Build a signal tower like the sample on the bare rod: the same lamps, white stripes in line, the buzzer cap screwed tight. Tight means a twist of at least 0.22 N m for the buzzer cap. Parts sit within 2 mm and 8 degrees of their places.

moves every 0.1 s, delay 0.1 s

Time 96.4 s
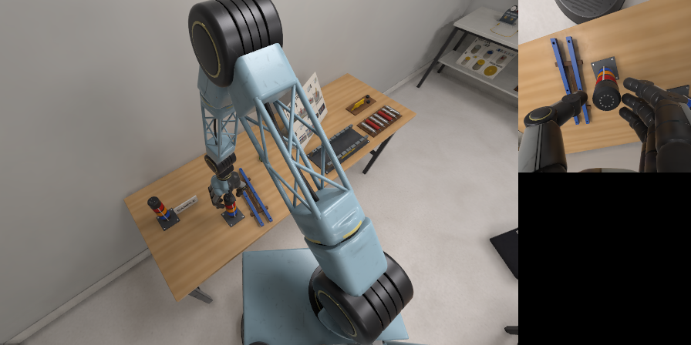C556 R469727367500600500411500454060t500458676i530540678m500541678r470540678e492547341

R500500501499444500500
R500500500500444500500t500501500i500499500m500499500r500499500
R500500500500444501500t500505500i500495500m500495500r500496500
R501500499500446500500t500508500i500492500m500492500r500492500
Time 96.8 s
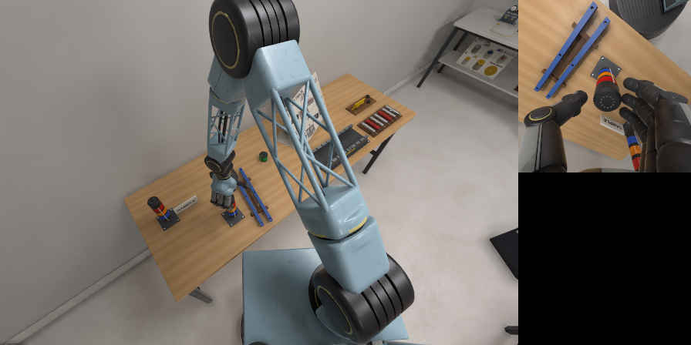C556 R469727368500600500485500401058t500459676i530539678m500540678r470539678e502548349

R501500501500463500500t500511500i500490500m500490500r500490500
R500500500500485500500t500512500i500489500m500500499r500489500
Rt500512500i500489500m500501499r500489500
Rt500501500i500488500r500488500
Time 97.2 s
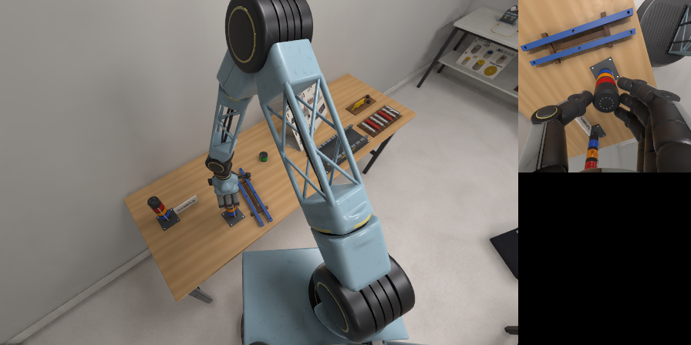C556 R469726368501600500518500402046t500468676i530528678m500537678r470528678e505549351

Rt500501499i500493500r500493500
Rt500507497i500500499m500494499r500500499
Rt500516495i500499498m500492499r500498498
hold
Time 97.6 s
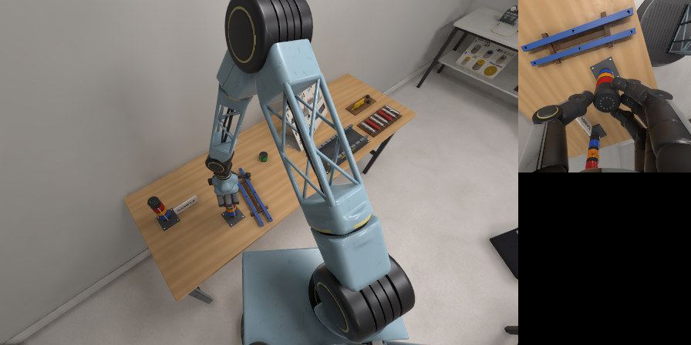C556 R469727368500600500518500402045t500469676i530520678m500537678r470523678e505549351

Rt500516495i500498499m500492499r500496498
Rt500517494i500497499m500490498r500495498
Rt500519494i500497499m500489498r500494498
R501500498500502500500t500521493i500496499m500487498r500493498
R501500498500519500500t500520493i500497499
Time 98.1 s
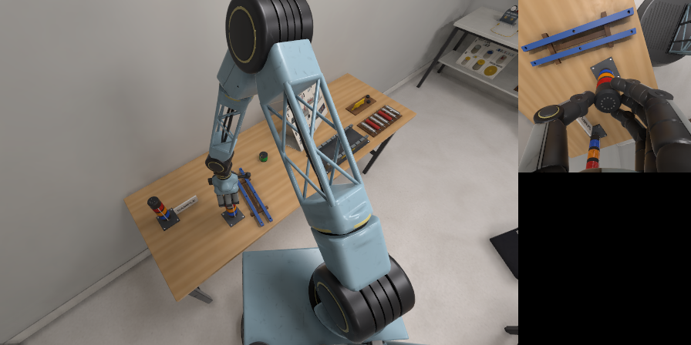C556 R469727368501600500517500402043t500472675i530518676m500538678r470523677e506549351

R502500498500541500500
R502500497500555500500
R502500497500559500500
R501500497500559500500
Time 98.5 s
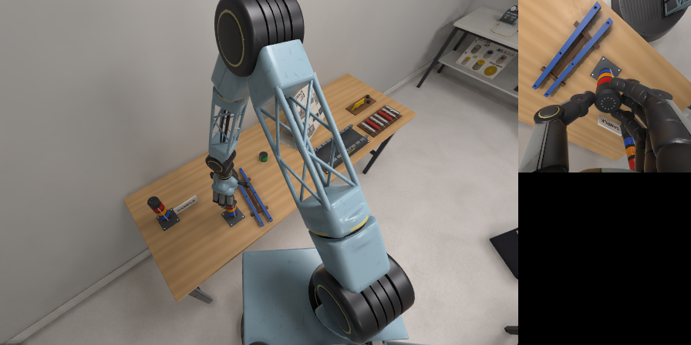C556 R470727368500600499449499414043t500472675i530517676m500538678r470522677e500548347

R500500497501558499500
R499500497501558499500
R499500498500558500500e479499483
R498500498500559500500
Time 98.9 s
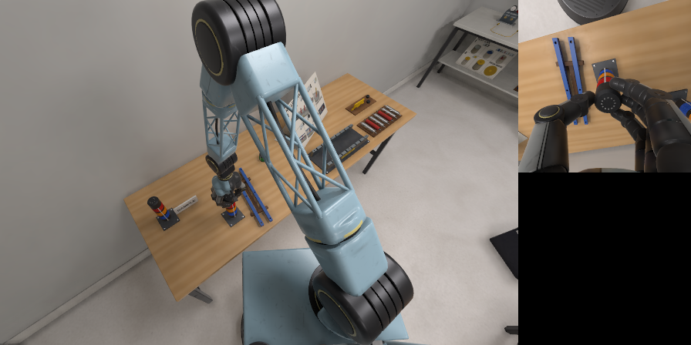C556 R471727367500600500404500470043t500472675i530517676m500538678r470522677e494547342

R498500499500559499500
R497500499500559499500
R497500500501559500500
R497500501501558500500
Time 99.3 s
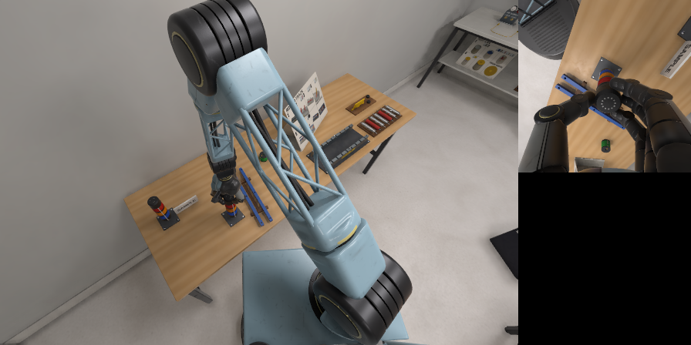C556 R470727365500600500421500561043t500473675i530517676m500539678r470522677e485547335

R497500502500558499500
R497500502500559499500m500485497
R498500503500559500500
R499500504500558500500
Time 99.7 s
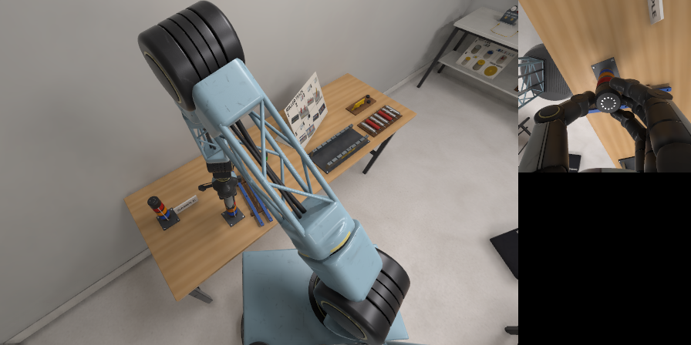C556 R469726365500600500494500600042t500473675i530517676m500538678r470522677e477548328

R499500504500558500500
R500500504500557499500
R501500504500555500500e473511477
R502500504500553500500e476511479
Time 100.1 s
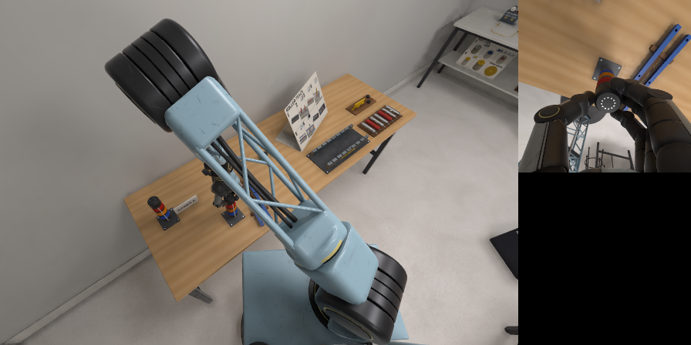C556 R468727366500600499568500573042t500472675i530516675m500538678r470522677e467552318

R502500504501551500500
R503500503500549499500
R504500503500548500500
R504500502500547500500e483512484
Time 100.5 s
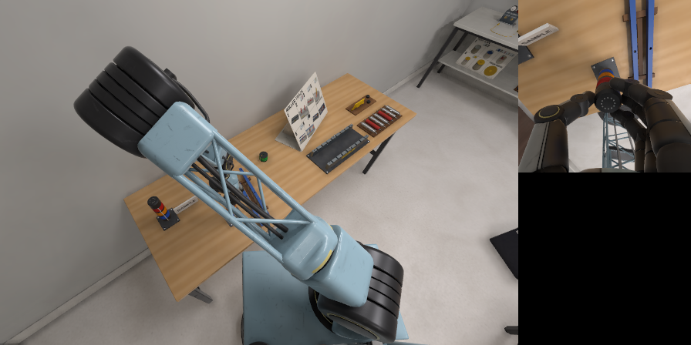C556 R468727366500600499598500518042t500472675i530516675m500538678r470521677e460555312

R504500502500547500500
R504500501500546499500
R504500501501545500500
R505500500501545500500e488511488
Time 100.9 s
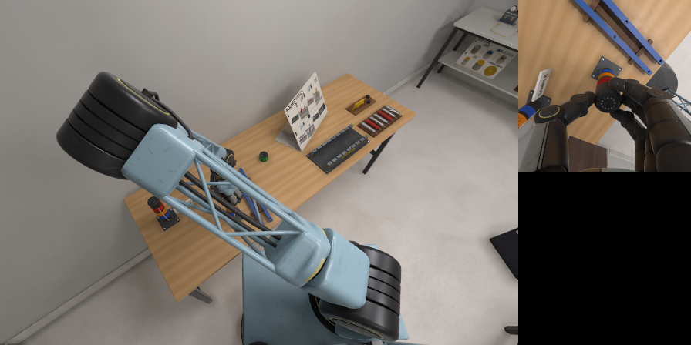C556 R468727367500600500584500446043t500472675i530516675m500538678r470521677e453561305

R505500500500545500500e487512487
R504500499500545500500e488512488
R504500499500546500500e490510490
R504500498500546500500e491509490
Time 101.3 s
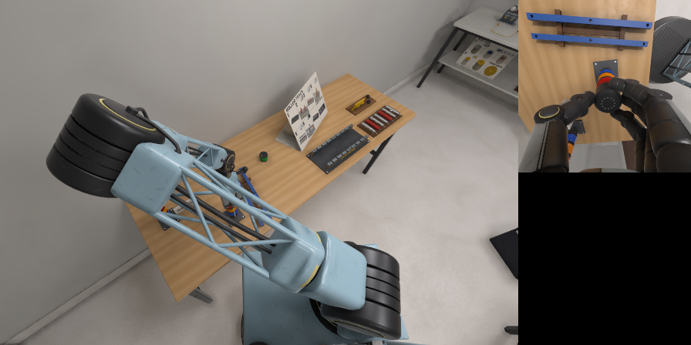C556 R469727368500600500543500410043t500472675i530516675m500538678r470521677e449565301

R503500498500545500500e492509490
R503500497500544500500e490511488
R503500497500539500500e483520480
R501500498500524500500i500502500r500494498
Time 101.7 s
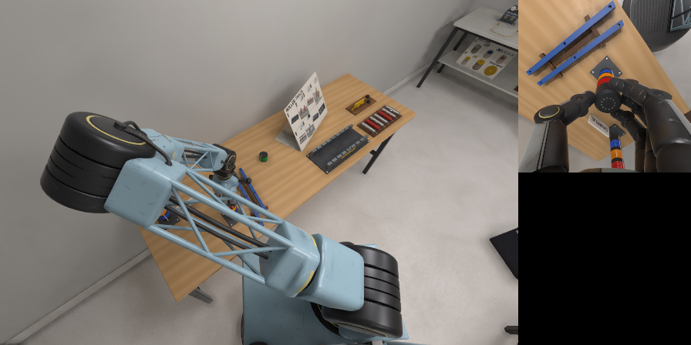C556 R470727367500600500482500402043t500472675i530515675m500538678r470522677e445569297

R500500498500510500500
hold
hold
Rt500512496i500501501m500490498r500496499
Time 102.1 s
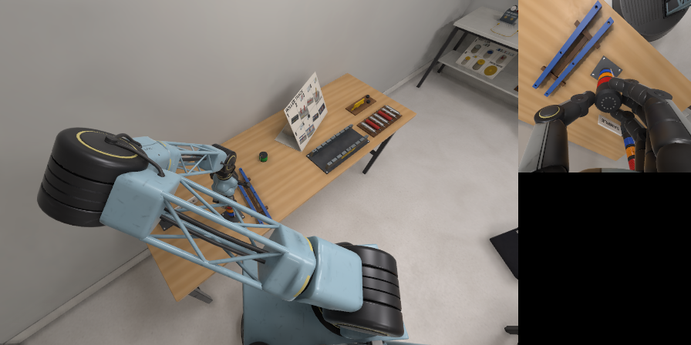C556 R470727367500600500469500405042t500473675i530515675m500538678r470522677e442573293

Rt500503499i500501500m500497500r500499500
Rt500499500m500501500r500501500
hold
Rt500500499i500502500m500501500r500501500
